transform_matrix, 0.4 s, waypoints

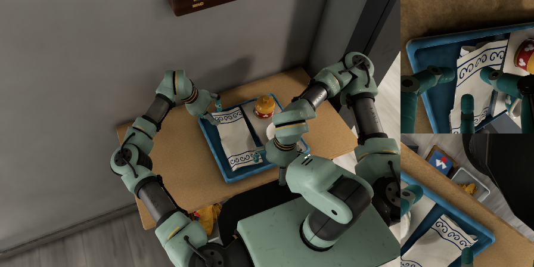R 279 -84 115, -1 0 -100, -17 99 0, 118, tips 0 -67 147, 58 33 147, -58 33 147. L 567 6 70, -9 -50 -86, 50 -77 40, 37, tips 0 27 146, 23 -13 146, -23 -13 147. Base. Camera -74 246 1006, 53 -15 -84, -35 -94 -5
right matrix: -0.986 -0.168 -0.009 0.279 -0.168 0.986 -0.004 -0.084 0.010 -0.002 -1.000 0.115; gripper: 0.118; thumb: 0.000 -0.067 0.147; index: 0.058 0.033 0.147; middle: -0.058 0.033 0.147
left matrix: 0.863 0.497 -0.087 0.567 0.394 -0.771 -0.499 0.006 -0.315 0.397 -0.862 0.070; gripper: 0.037; thumb: 0.000 0.027 0.146; index: 0.023 -0.013 0.146; middle: -0.023 -0.013 0.147
base: 0.000 0.000 0.000

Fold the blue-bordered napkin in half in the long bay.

right matrix: -0.986 -0.168 -0.009 0.279 -0.168 0.986 -0.005 -0.084 0.010 -0.003 -1.000 0.115; middle: -0.058 0.034 0.147
left matrix: 0.863 0.497 -0.086 0.566 0.395 -0.771 -0.499 0.004 -0.315 0.397 -0.862 0.058; thumb: 0.000 0.027 0.147; middle: -0.023 -0.013 0.146
